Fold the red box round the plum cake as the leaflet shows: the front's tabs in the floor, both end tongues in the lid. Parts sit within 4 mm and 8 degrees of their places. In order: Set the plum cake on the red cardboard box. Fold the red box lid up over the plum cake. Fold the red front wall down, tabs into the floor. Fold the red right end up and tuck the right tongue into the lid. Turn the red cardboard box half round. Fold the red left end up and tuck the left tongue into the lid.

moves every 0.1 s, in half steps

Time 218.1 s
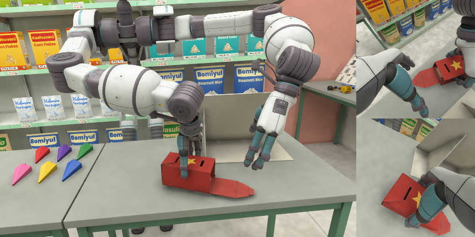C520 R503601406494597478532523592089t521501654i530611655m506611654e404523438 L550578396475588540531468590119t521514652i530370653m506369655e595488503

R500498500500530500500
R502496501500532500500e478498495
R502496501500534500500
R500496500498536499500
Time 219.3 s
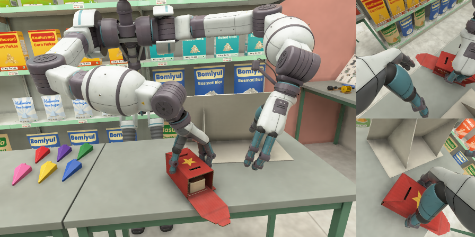C520 R503601405480597489588523542089t521501654i530611655m506611654e389523437 L550578395475588540531468590119t521514652i530370653m506369655e595488503

R498498499500536500500
R500498500500536500500
R498498499498536499500e479490496
R496498498498536499500
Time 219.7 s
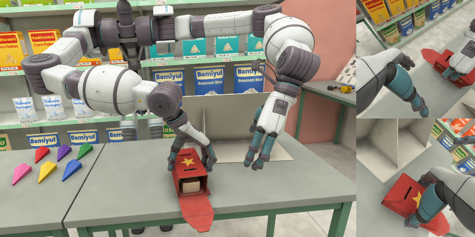C520 R502601405477597495596524516089t522501654i530611655m505611655e386522436 L550578396475588540531468590119t521514652i530370653m506369655e595488503

R496496496499536497500
R500498496501536498500
R499496497500536500500e490488497
R497496496500536500500t500513501
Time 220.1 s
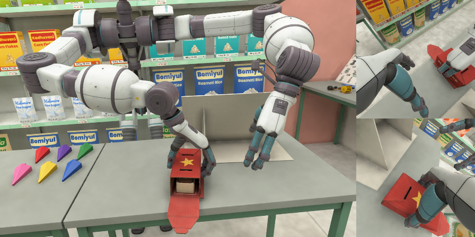C520 R502601405477597501597523489089t522501654i530611655m505611655e382521436 L550578396475588540531468590119t521514652i530370653m506369655e595488503

R497496496498534499500
R498500499500534500500
R497498496500536500500e495492497
R497496496500536500500
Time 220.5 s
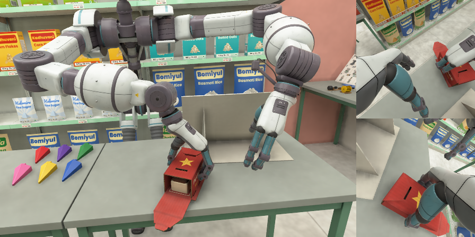C520 R501600404478597508590523464089t522501654i530611655m505611655e380520436 L550578396475588540531468590119t521514652i530370653m506369655e595488502

R496498498500536500500
R496498498500536500500
R497498496497536501500
R497498496497536501500e503496499
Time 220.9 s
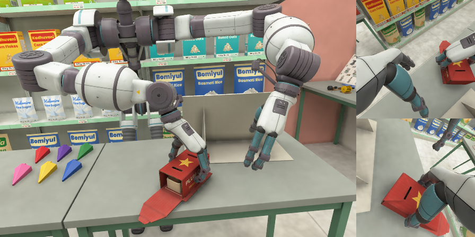C520 R500600403481597513577523440089t522501654i530611655m505611655e380520436 L550578396475588540531468590119t521514652i530370653m506369655e595488503

R496498498500536500500t499513501
R496496498500536500500
R495498497500536500500
R496500500500536500500
